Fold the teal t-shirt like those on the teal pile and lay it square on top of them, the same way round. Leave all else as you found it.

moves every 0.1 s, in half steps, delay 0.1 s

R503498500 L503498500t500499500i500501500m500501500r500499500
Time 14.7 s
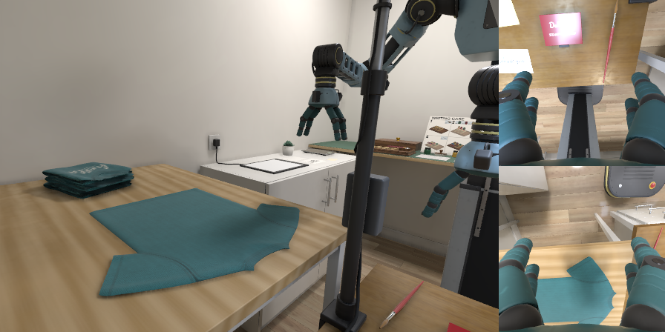C512 R554516457500600500568500427112t519434631i519566631m481566631r481434631e609466510 L598542359500600500432500573112t519566631i519434631m481434631r481566631e674485365

R499496496 L506498500500504500500t500488500i500512500m500512500r500488500
R492494491 L513498502500512500500
R485492487 L518500502500520500500t500489500i500511500m500511500r500489500
R479490484 L524500502500526500500t500489500i500511500m500511500r500489500
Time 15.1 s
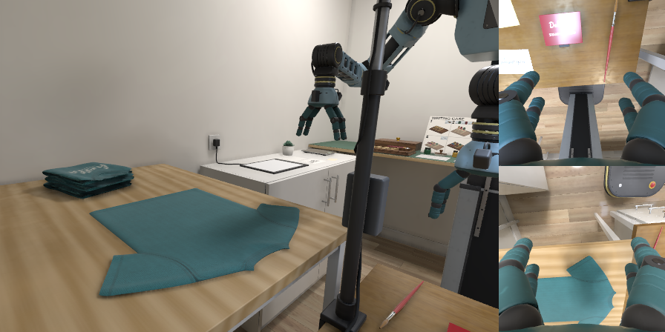C512 R554516456500600500568500427112t519434631i519566631m481566631r481434631e609466510 L599542359500600500434500575095t519555631i519444631m481444631r481556631e675485365

R474490481 L528500504500530500500t500489500i500511500m500511500r500489500
R470488479 L532500505500532500500t500489500i500511500m500511500r500489500
R467486476 L535500505500536500500t500489500i500511500m500511500r500489500
R466486475 L535500505500538500500t500489500i500511500m500511500r500489500
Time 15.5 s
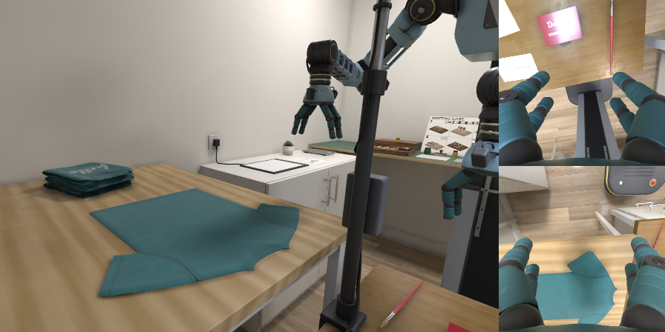C512 R548514453501600500568500427112t519434631i519566631m481566631r481434631e601466507 L603542360500600500449501586067t519541631i519457631m481457631r481543631e680487363

R463484472 L537500507500542500500t500489500i500511500m500511500r500489500
R460484472 L538500506500544500500t500488500i500511500m500511500r500489500
R459482470 L541500506501544499500t500495500i500511500m500511500r500489500
R457482472 L542500507501546499500t500495500i500505500m500505500r500495500
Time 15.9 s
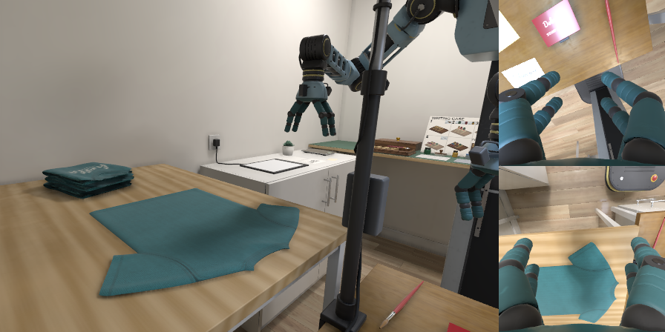C512 R543512449501600500568500427112t519434631i519566631m481566631r481434631e596466505 L608542361500600499467501594044t519529632i519468632m481468632r481532632e684488361

R457482469 L544500506501546499500i500502499m500502499r500498499
R457482469 L544500506500548500500t500492498i500509498m500509498r500492498
R456482467 L544500506500548500500t500499500i500503500m500503500r500497500e536500469
R456482467 L544500506500550500500t500501500
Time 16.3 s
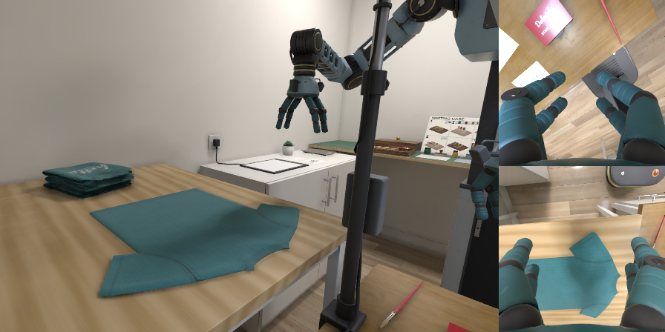C512 R536510444501600500568500427112t519434631i519566631m481566631r481434631e588465500 L614542362500600499492501600032t519523631i519475631m481475631r481525631e690489358

R456482467e450478473 L542500507501548499500
R454482469e451476474 L542500507501548499500i500499500m500499500r500501500
R456482470 L542500507501548499500
R457482472 L542500507501548499500
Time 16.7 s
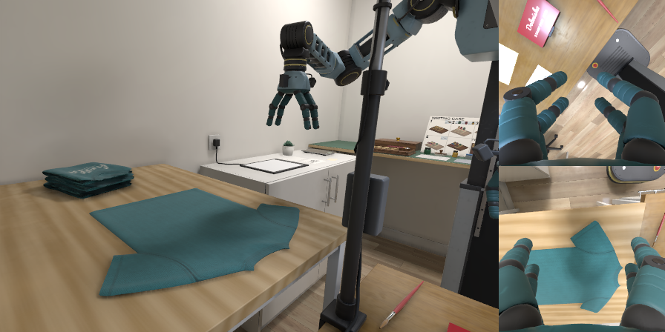C512 R528508439501600500568500427112t519434631i519566631m481566631r481434631e580463496 L620542363500600499519501598034t519525631i519475631m481475631r481525631e696489353

R460482472 L542500507501546499500
R460484472 L541500506501544499500
R463484472500500503500 L538500506501540501500
R464486473 L537500504500538500500
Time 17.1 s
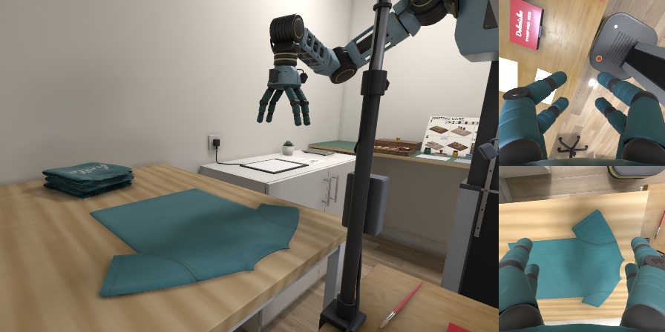C512 R521505435501600500568500427112t519434631i519566631m481566631r481434631e574461490 L626542364500600500542500591034t519525631i519475631m481475631r481526631e701488349

R467486476 L534500504500536500500
R471486478 L531500504500534500500
R472486479 L528500504501532499500
R477488481 L525498504501528499500
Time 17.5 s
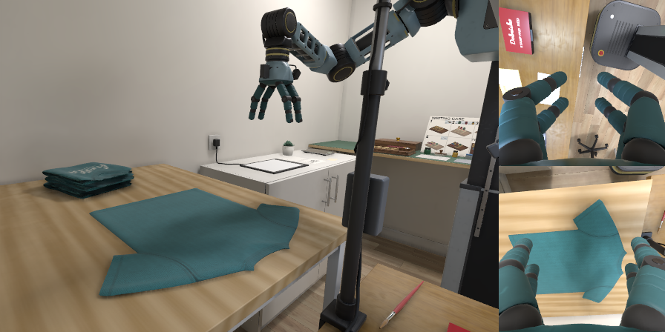C512 R515503431500600500568500427112t519434631i519566631m481566631r481434631e570461484 L631542364500600500559500580034t519525631i519475631m481475631r481526631e705487346

R484492485 L520498504501522499500
R492494491
R497496497
hold
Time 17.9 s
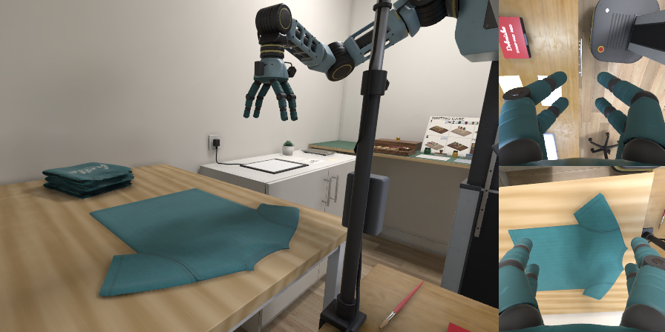C512 R512502429500600500568500427112t519434631i519566631m481566631r481434631e568460480 L634542365500600500568500573034t519525631i519475631m481475631r481526631e708486344

hold
L503500500
hold
hold
R506496500 L504500499
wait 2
R506498500
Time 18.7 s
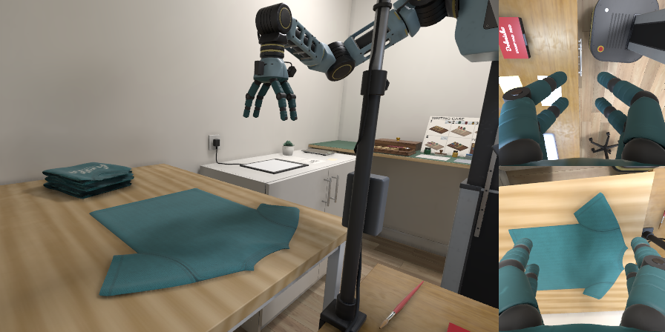C512 R512502429500600500568500427112t519434631i519566631m481566631r481434631e568460480 L634542365501600500568499573034t519525631i519475631m481475631r481526631e708486344

hold
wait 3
B501495500
B502487500
B504478500
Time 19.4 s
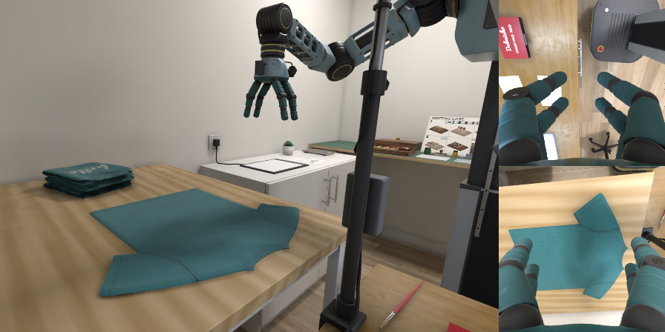C512 R513502429500600500568500427112t519434631i519566631m481566631r481434631e568460480 L634542365500600500568499573034t519525631i519475631m481475631r481526631e707486344

B506470500
B508462500
B509455500
B510449500
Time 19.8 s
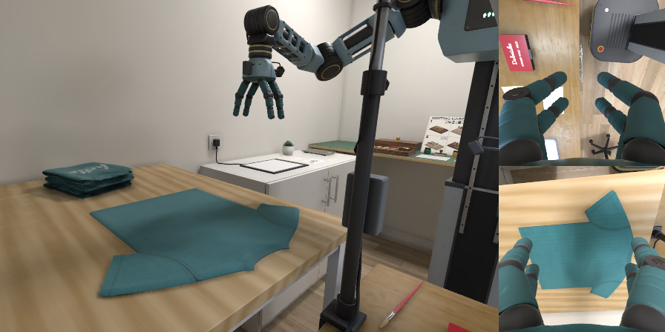C512 R503502436500600500568501427112t519434631i519566631m481566631r481434631e558460487 L624542372500600501568499573034t519525631i519475631m481475631r481526631e698486351

B510444500
B511441501
B511439501
B512438500
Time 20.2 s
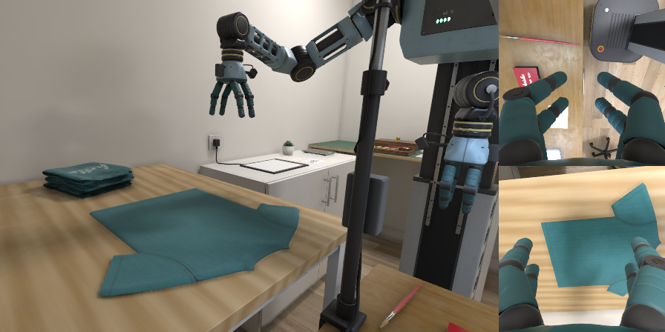C512 R484502449500600500569500427112t519434631i519566631m481566631r481434631e539460501 L606542386500600500568499573034t519525631i519475631m481475631r481526631e679486365

L503500500 B512438500
B511440500
B510444500
B510448500
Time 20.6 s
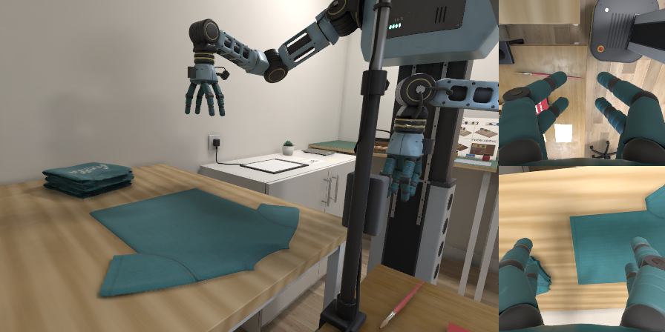C512 R460502467500600500569500427112t519434631i519566631m481566631r481434631e514460520 L582542403501600500568499573034t519525631i519475631m481475631r481526631e654486384

B509454500
B508460500
B506468500
B504476500
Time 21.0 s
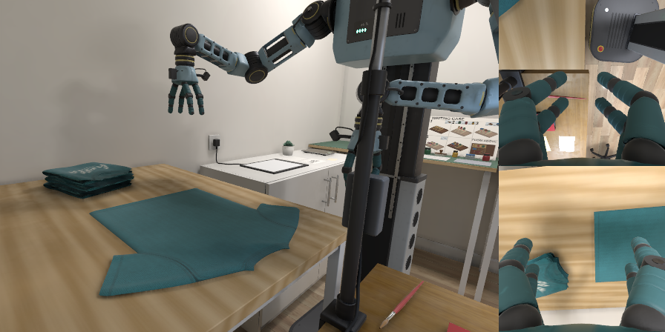C512 R446502477500600500569500427112t519434631i519566631m481566631r481434631e502460528 L568542413501600500568499573034t519525631i519475631m481475631r481526631e642485392

B503485500
hold
B500498500
hold
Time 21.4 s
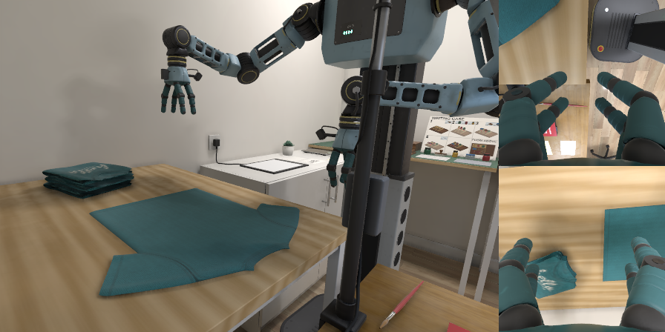C512 R440502481500600500569500427112t519434631i519566631m481566631r481434631e496460532 L562542417501600500568499573034t519525631i519475631m481475631r481526631e637485396

B500498501
B501496500
B501495500
B501494500
